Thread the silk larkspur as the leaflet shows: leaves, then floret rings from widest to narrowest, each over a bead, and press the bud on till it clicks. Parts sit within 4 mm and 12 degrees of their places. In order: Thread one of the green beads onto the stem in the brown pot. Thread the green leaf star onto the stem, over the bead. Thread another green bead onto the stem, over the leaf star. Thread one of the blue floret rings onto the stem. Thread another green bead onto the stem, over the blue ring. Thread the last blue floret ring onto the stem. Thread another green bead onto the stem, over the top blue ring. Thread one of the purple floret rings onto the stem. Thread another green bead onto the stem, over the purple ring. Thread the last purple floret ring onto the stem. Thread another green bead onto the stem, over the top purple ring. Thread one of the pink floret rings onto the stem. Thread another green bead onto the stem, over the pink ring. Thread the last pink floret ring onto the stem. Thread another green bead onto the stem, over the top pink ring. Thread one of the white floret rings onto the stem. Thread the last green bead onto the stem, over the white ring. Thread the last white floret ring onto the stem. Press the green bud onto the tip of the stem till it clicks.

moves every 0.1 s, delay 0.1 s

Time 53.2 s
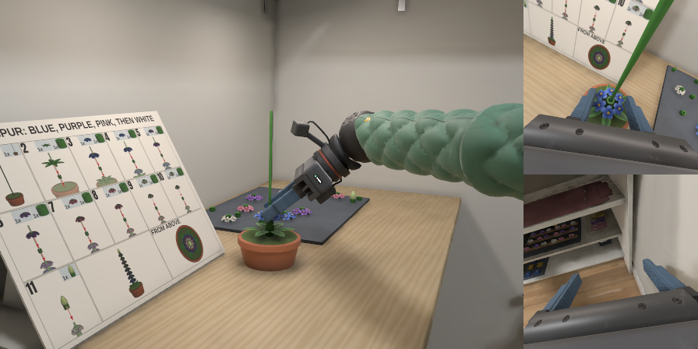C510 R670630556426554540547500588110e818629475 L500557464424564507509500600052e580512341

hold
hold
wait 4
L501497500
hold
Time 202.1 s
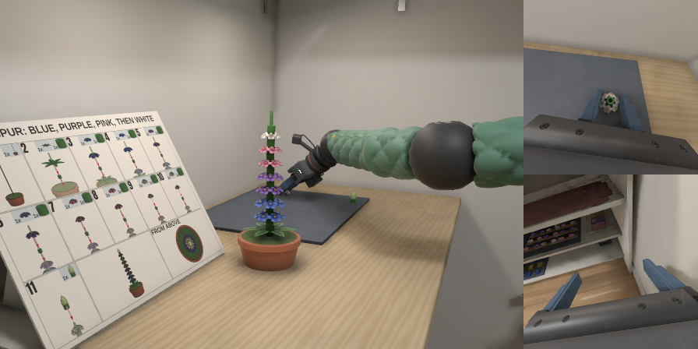C510 R670630556426554540547500588110e819628474 L512575597437565542556500583032e575527451

L500464494e497483497
L502458488
L503459475
L502463463
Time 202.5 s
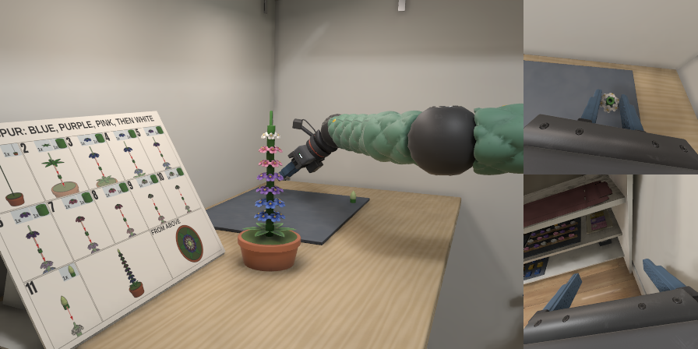C510 R670630556426554540547500588110e818629474 L512563595436564542556500583032e573519448

L503470455
L504476452
L503479450500498500500
L503480450500496500500
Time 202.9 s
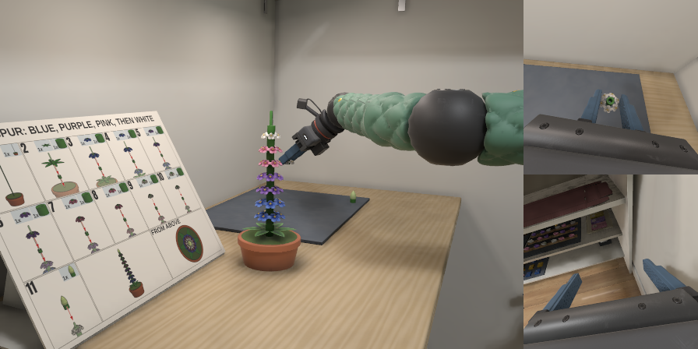C510 R670630556426554540547500588110e818629474 L513550577436564543556500583032e568513429

L504480450500494500500e495489458
Re498499501 L504479450500493500500
L504478449500493500500
L504479450499493499500
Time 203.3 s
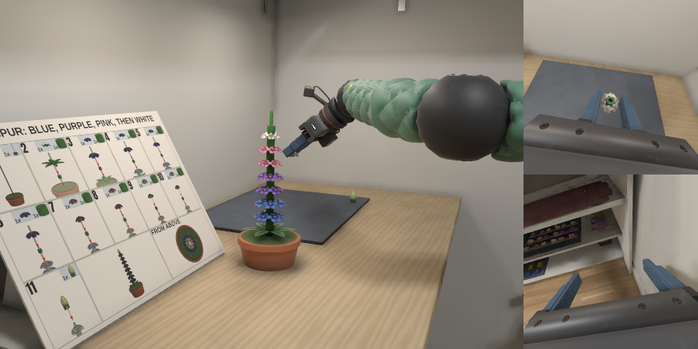C510 R670630556426554540547500588110e818629474 L515541556433564538549500587032e565508410

L504481450499493499500
L504480451500493500500
L504479449500493500500
L504480451499493500500
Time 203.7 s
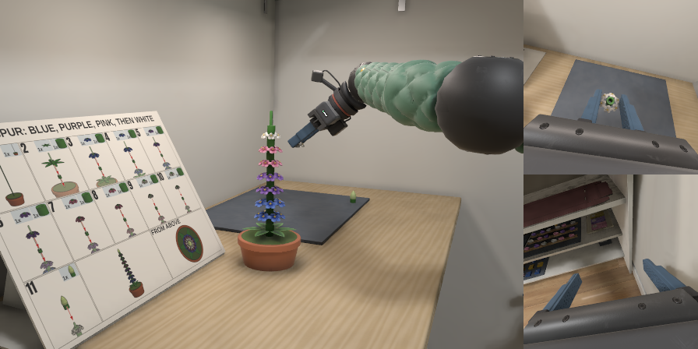C510 R670630556426554540547500588110e819628474 L516533535430564531540500591032e566504393

L504479451499492500500
L505480452500492500500
L504479450500493500500
L504479451500493499500
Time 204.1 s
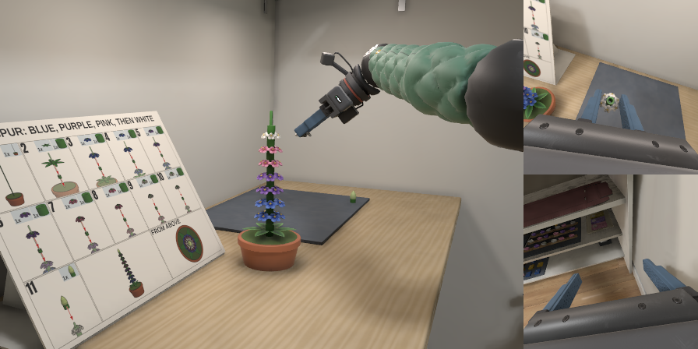C510 R670630556426554540547500588110e819628474 L518526517427564524532500595032e568500376

L504479452500493499500
L504479452499493500500
L504479451499493500500e512492466
L504478450500493500500e514492464
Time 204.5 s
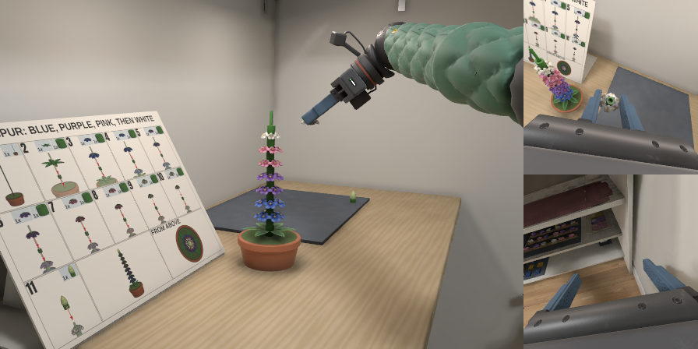C510 R670630556426554540547500588110e819628474 L519516493425564517521500598032e572498360

L501479451500493500500
L496480452499493500500
L487481459499495500500
L479486469
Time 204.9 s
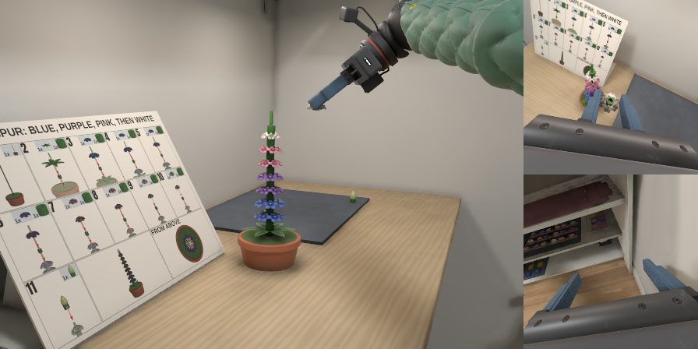C510 R670630556426554540547500588110e819628474 L519508472424564509511500599032e579496345

L478492483
L482496496
L490498502
hold
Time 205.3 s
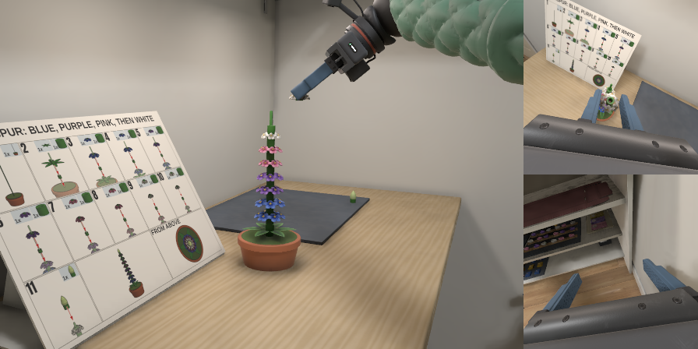C510 R670630556426554540547500588110e818628475 L510505463424565507510500600032e581496341

hold
hold
L496498501
L490499502
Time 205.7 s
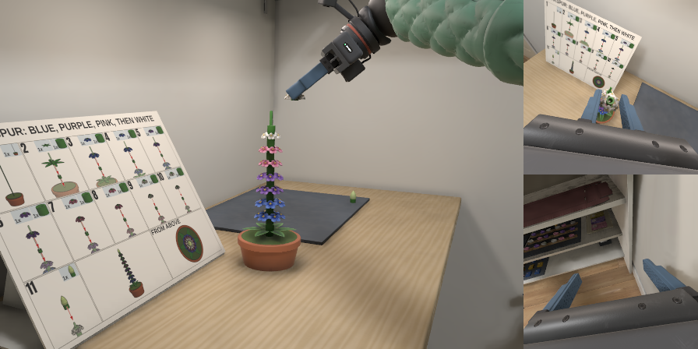C510 R670630556426554540547500588110e818628475 L509505463424564507509500600032e581496341

L484499502e498499504
L482499502
L485500502
L490503502
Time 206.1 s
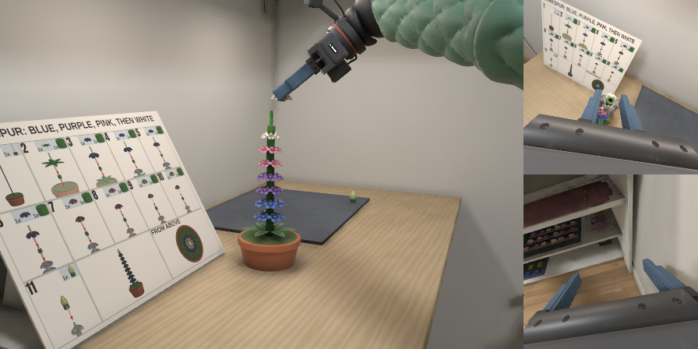C510 R670630556426554540547500588110e818628474 L503505464424565507509501600032e580496343

L495505501
L499506501
L502507501
L502507500
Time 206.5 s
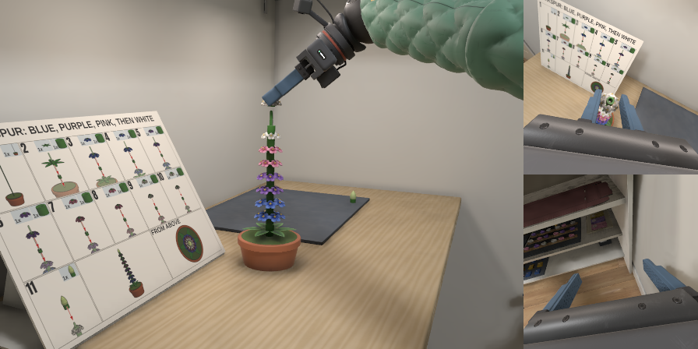C510 R670630556426554540547500588110e818628474 L499508464424564507510500600032e579497343

L501508500
L501509500
L502510500
L502508501
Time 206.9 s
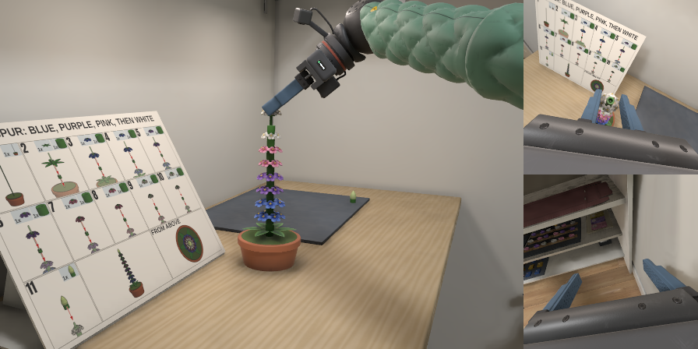C510 R670630556426554540547500588110e818628474 L499512464424564507510500600032e580499343

L502505500
L501502500500500500517
hold
hold
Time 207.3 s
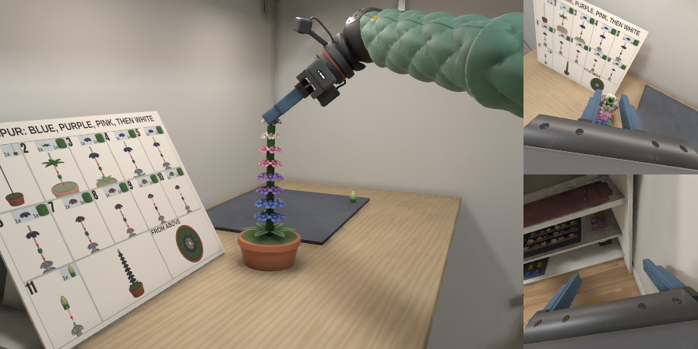C510 R670630556426554540547500588110e818628474 L499515464424564507510500600032e580500342

hold
hold
hold
L512498500
L523498500
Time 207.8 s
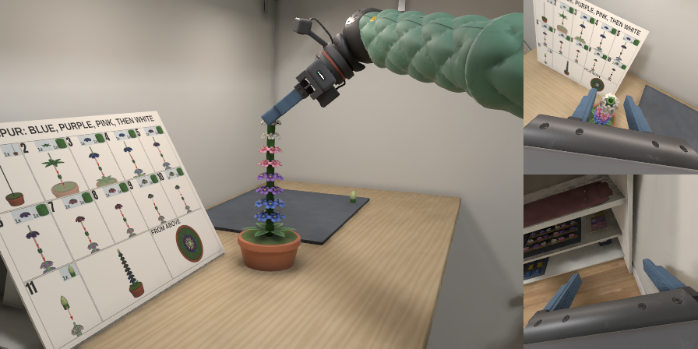C510 R670630556426554540547500588110e818628474 L499515464424564507510500600049e580500342

L535499503
L541502509e501497498
L538508523
L532513537
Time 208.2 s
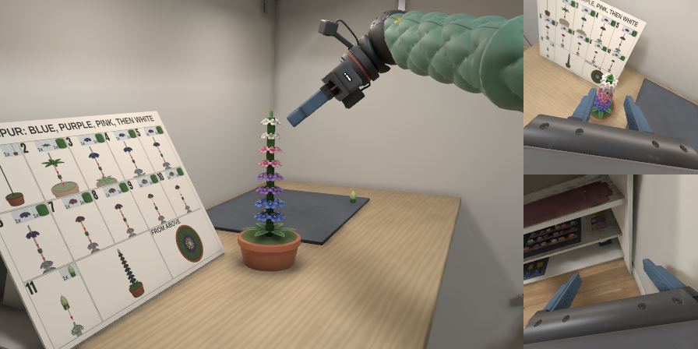C510 R670630556426554540547500588110e819628475 L512516465424564507510500600049e581500341

L525517546
L521516547500500500482
L520515546
L520515547e485504545
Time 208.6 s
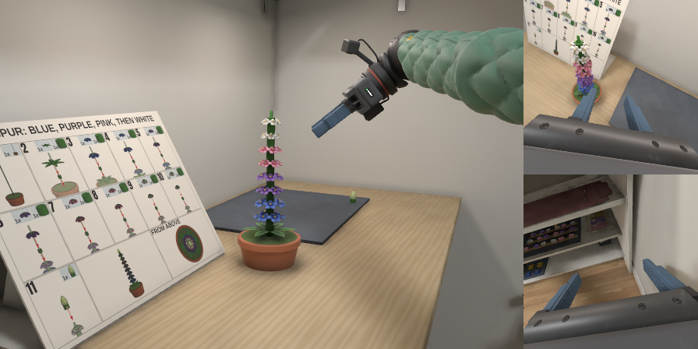C510 R670630556426554540547500588110e818628475 L523523483424564507509500600049e574500355

L520516548500504500500e488502541
L520516549500508500500
L519516548500509500500
L519515548501510500500
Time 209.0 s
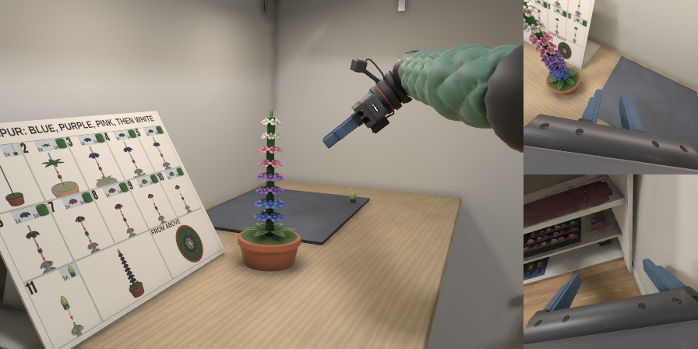C510 R670630556426554540547500588110e818628474 L531530503424564511515500599031e569501372

L519516548501510500500
L520516548500510500500
L520516548500510500500
L519515548500510500500e497508536
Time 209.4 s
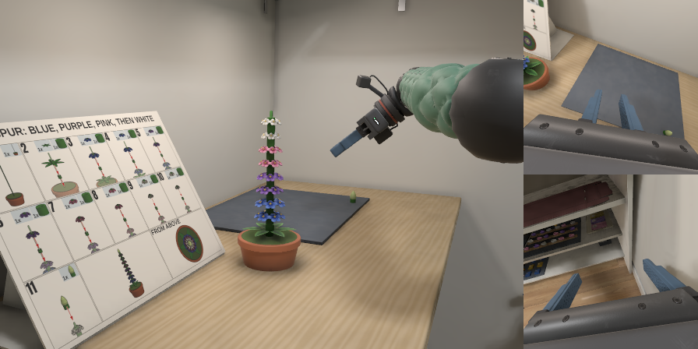C510 R670630556426554540547500588110e818628474 L538538524427564522529500596031e566505387

L519515548500510500500e498507536
L519516548500510501500e499509536
L519516547501511501500e500512534
Re497503502 L520517548501511500500e501512537
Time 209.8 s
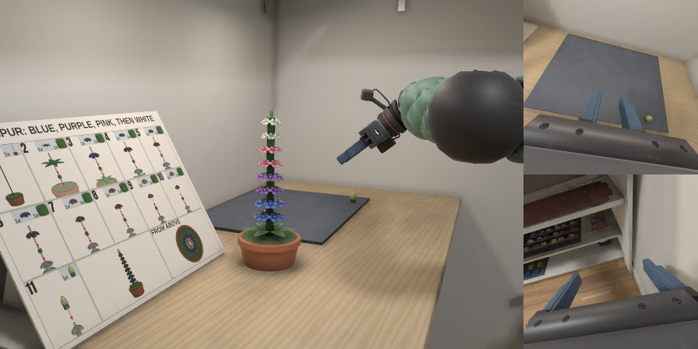C510 R670630556426554540547500588110e818628474 L546545544430564532542500591031e565508403

L520517548500510500500
L519520546500510500500
L517522543500510500500
L514524534500508500500
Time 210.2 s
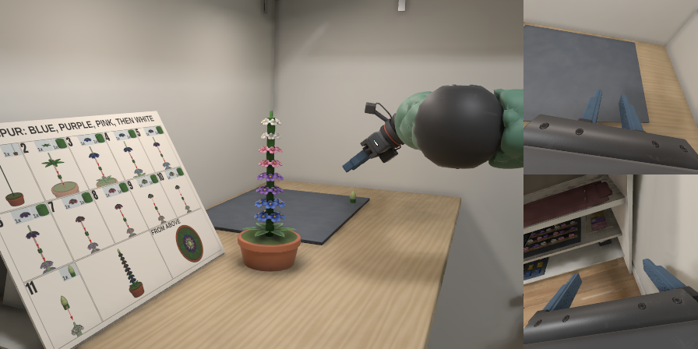C510 R670630556426554540547500588110e818628474 L554553565436564542556500583031e566513418

L510522522501505500500
L506517511
L503508503
hold
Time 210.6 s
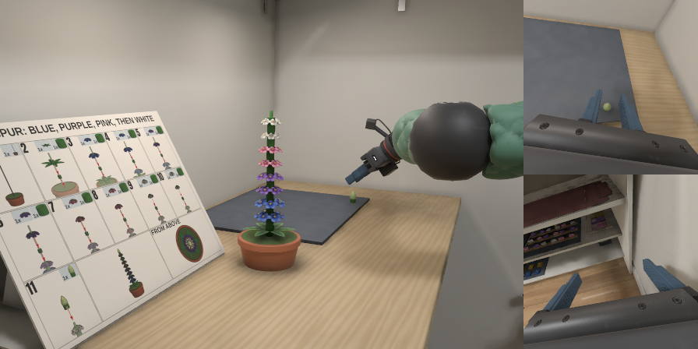C510 R670630556426554540547500588110e818628474 L557563575440564547562500579031e567519427

L500499499
hold
hold
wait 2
L500499499
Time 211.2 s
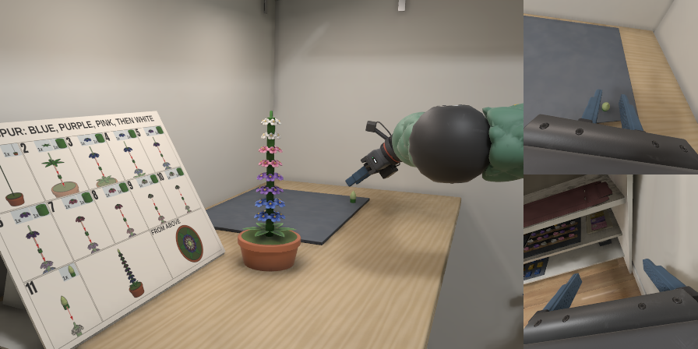C510 R670630556426554540547500588110e819628474 L558564576440564548562500579031e567519427

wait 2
L501498499
hold
L501501499
L501507500
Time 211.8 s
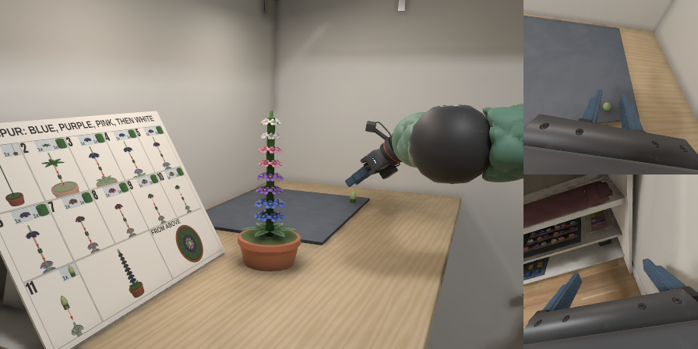C510 R670630556426554540547500588110e818628474 L557564576440564548562500579031e567519426

L500513499
L500517499
L500517499
L501514500
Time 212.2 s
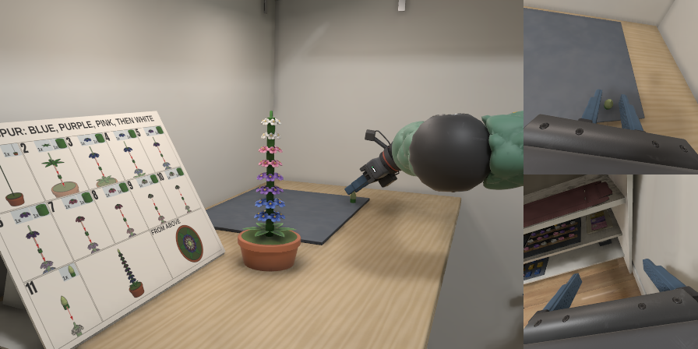C510 R670630556426554540547500588110e818628474 L557571576440564548562500579031e567522426

L501509500
L501504499
L501501499
hold
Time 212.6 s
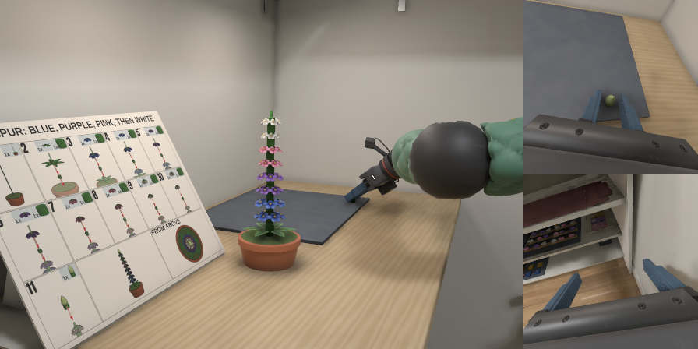C510 R670630556426554540547500588110e818628474 L557575576440564548562500579031e568525427

hold
L500498500500500500469
hold
hold
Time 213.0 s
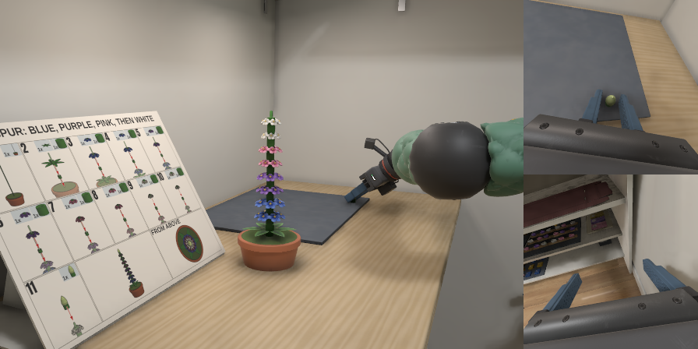C510 R670630556426554540547500588110e819628474 L557575576440564548562500579020e568525427

hold
L501496499
L501488499
L501478499
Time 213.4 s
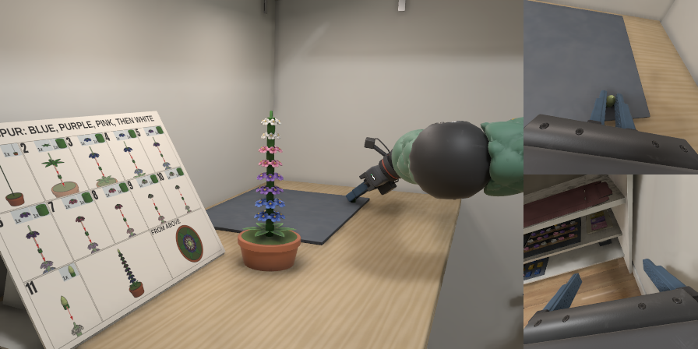C510 R670630556426554540547500588110e818628474 L557575576440564548562500579015e568525427

L500466495
L498459489
L493457478
L490462467e494477468
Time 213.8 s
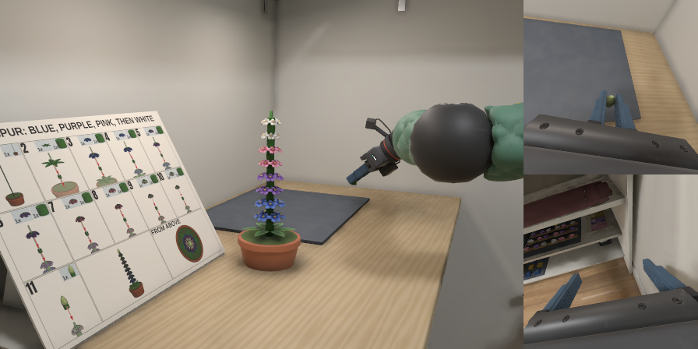C510 R670630556426554540547500588110e819628474 L557562574440564548562500579015e567519424

L487469459e495483460
L486473456e497487457
L485476454
L486477454
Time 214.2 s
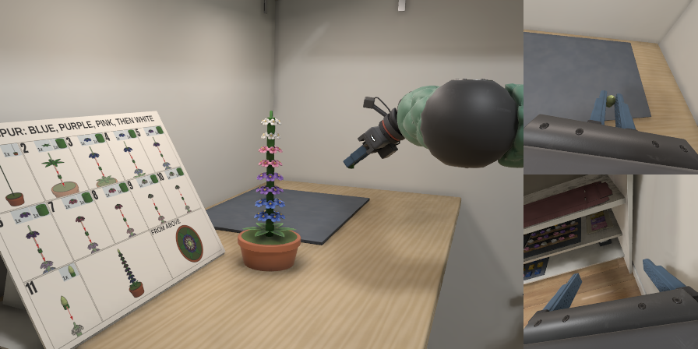C510 R670630556426554540547500588110e819628474 L551548555440564548562500579015e565510408

L486476455
L486477455
L486477454499496500500
L486477455499492500500
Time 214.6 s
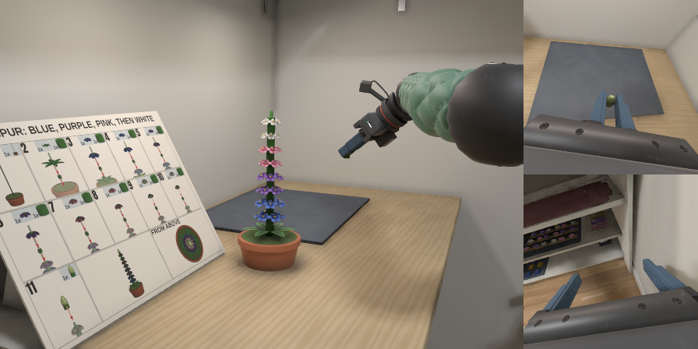C510 R670630556426554540547500588110e819628474 L545538535440564548562499579015e566506387

L486477455500489500500
L486478455500489500500e507490469
L486477455500489501500e508488470
L486476454499489501500
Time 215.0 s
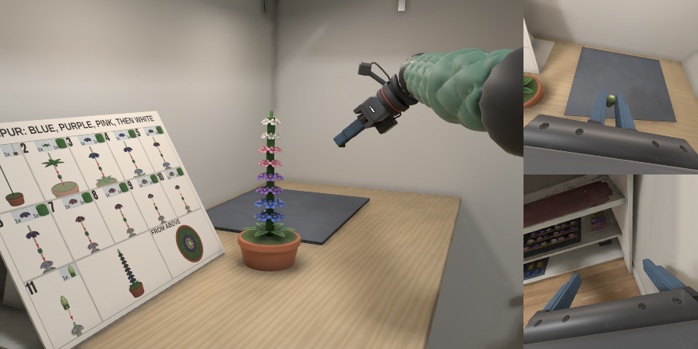C510 R670630556426554540547500588110e818628474 L538529516433564538549499587015e569502372

L486477455499489500500
L486476454500488500500
L486477454500488500500
L486476454500489500500
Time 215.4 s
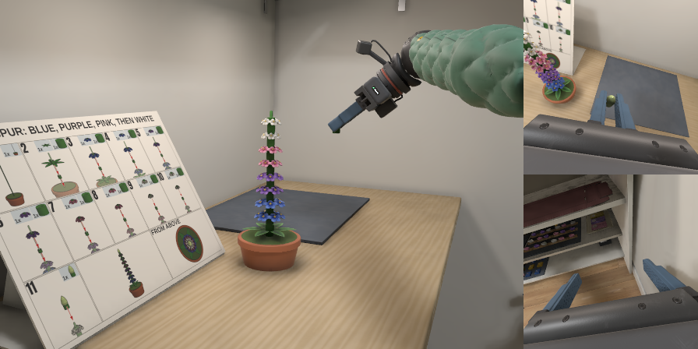C510 R670630556426554540547500588110e818628474 L532520496428564526534500594015e573498359

L485476454499489500500e511493474
L485477455499489500500e511493476
L482477457500489500500e511494477
L478479459500489500500e510495480
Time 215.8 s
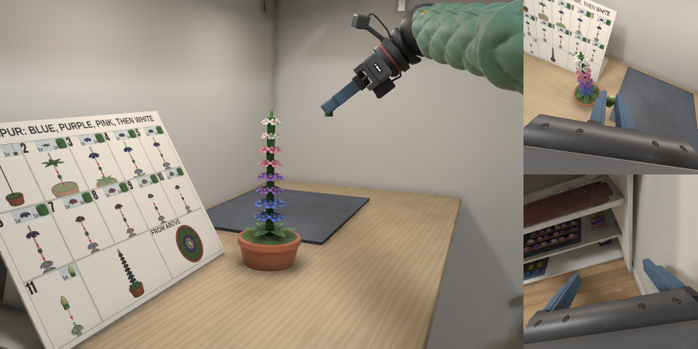C510 R670630556426554540547500588110e818628474 L525510476425564514519500598015e578495347

L472482466500492500500
L469486475
L472492487
L480497497
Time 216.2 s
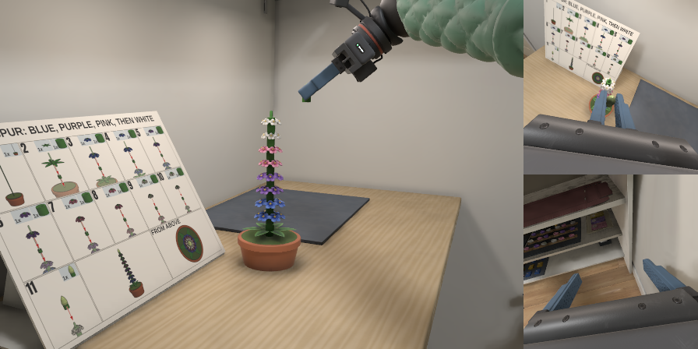C510 R670630556426554540547500588110e818628475 L513504463424565508510499600015e582494340

L491498502
hold
L502497500500499501500
hold
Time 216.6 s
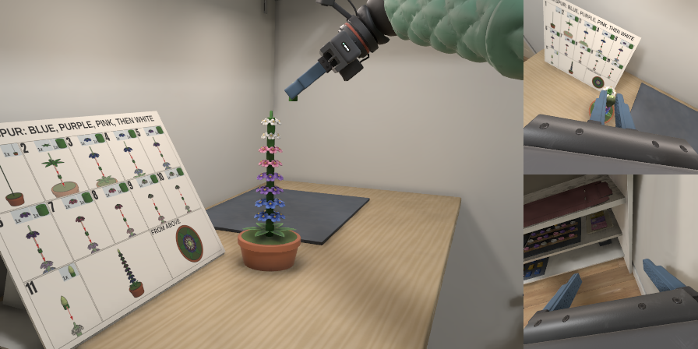C510 R670630556426554540547500588110e818628475 L509504463424564508510500600015e581494340

L501499501
hold
hold
L502498501
hold
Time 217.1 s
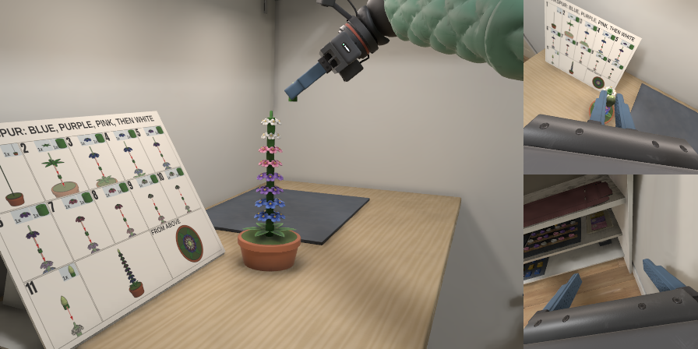C510 R670630556426554540547500588110e818628475 L509504463423564507509500600015e581494340

L502498502
L502498501
hold
hold
L496498501
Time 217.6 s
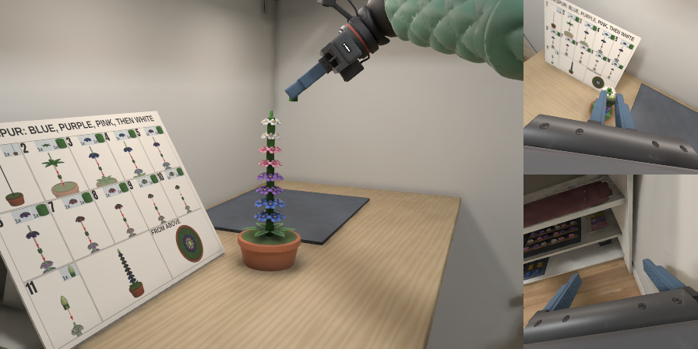C510 R670630556426554540547500588110e818628475 L509504463423564507509500600015e581494341

L491498502
L486499502
L483499502
L485500502
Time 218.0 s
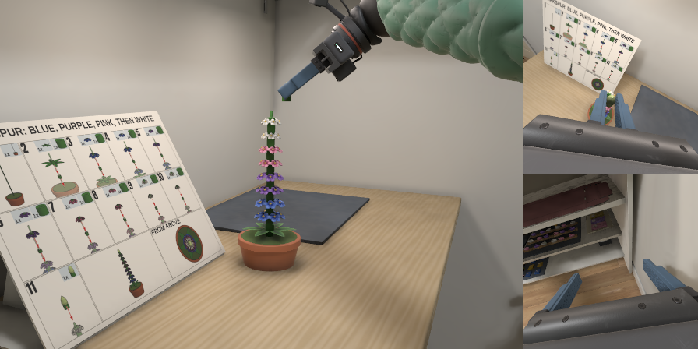C510 R670630556426554540547500588110e818628475 L506504464424564507509500600015e581495342

L490502502
L496504501
L500506500
L502507500
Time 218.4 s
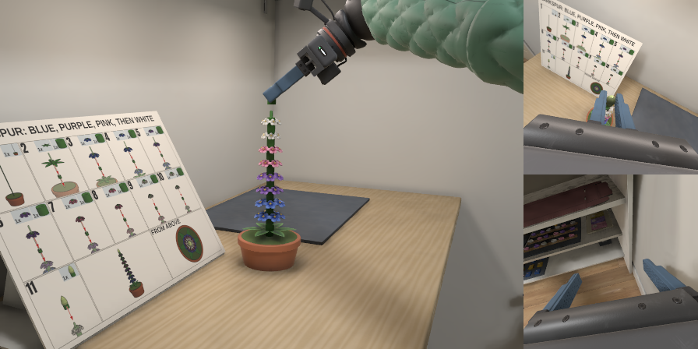C510 R670630556426554540547500588110e819628475 L499506464424564507509500600015e580495343

L502508501
L501505501
L501503501
L502501500
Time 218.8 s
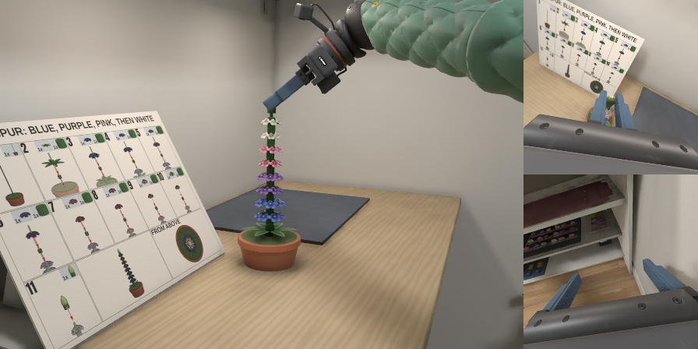C510 R670630556426554540547500588110e819628475 L499510464423564507509500600015e580497343

L502500500
L501501500
L501503500
hold
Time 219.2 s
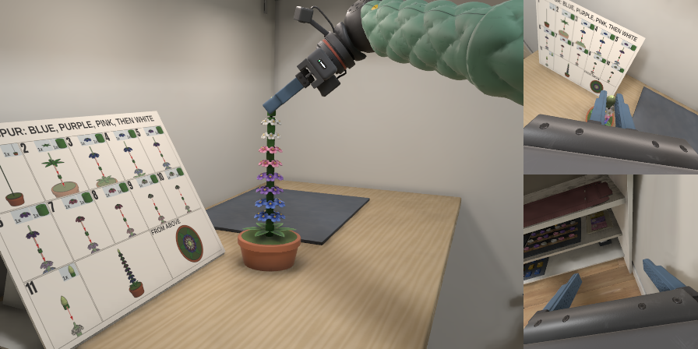C510 R670630556426554540547500588110e819628475 L499511464423564507509500600015e580497343

L502502500499500499500
hold
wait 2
L501499500
L501497500
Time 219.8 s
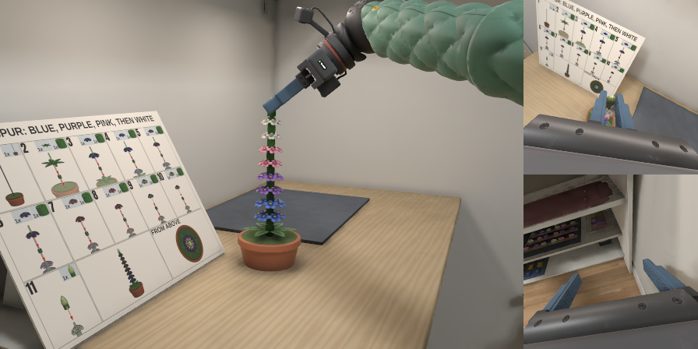C510 R670630556426554540547500588110e818628475 L500511464423564507509500600015e580498343

hold
L502496500
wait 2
L502496500500500500525
hold
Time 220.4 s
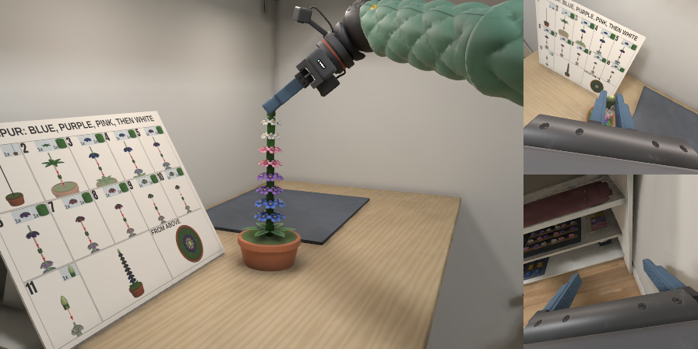C510 R670630556426554540547500588110e819628474 L499511464424564507509500600015e580497343

hold
L502499501
Le500499500
hold
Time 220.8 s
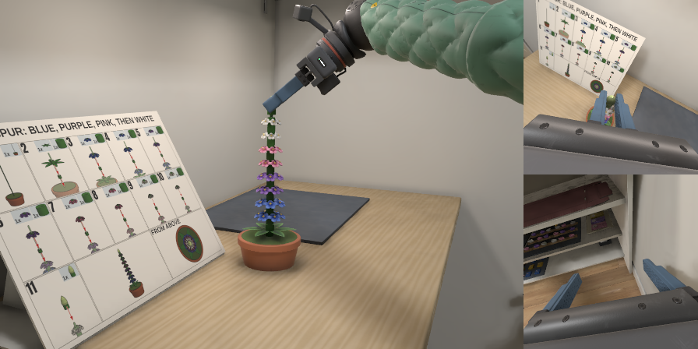C510 R670630556426554540547500588110e819628475 L499510464424564507509500600015e580497343

hold
hold
L505498500
L513496499
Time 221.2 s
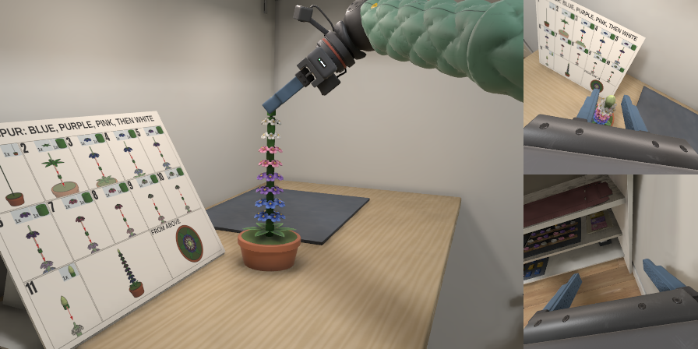C510 R670630556426554540547500588110e819628475 L500510464424564507509500600040e580497343

L524494498500500501540
L534493497500500501540
L539493496500500500540
L541492496500500499540e506495490
